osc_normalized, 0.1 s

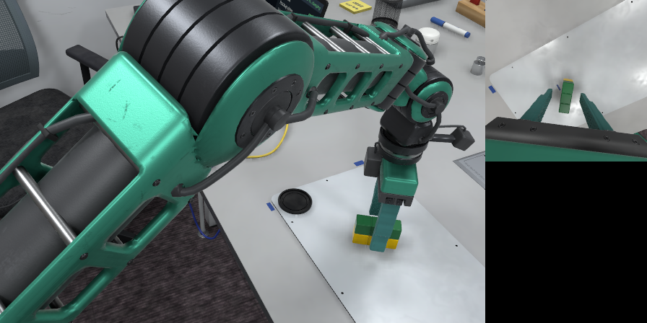R 607 578 43, -1 0 -100, 20 -98 0, 70. Camera 600 -19 667, -28 70 -66, 93 38 0

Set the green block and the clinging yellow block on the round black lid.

[0.000, 0.000, 0.000, 0.002, -0.006, 0.000, 0.53]
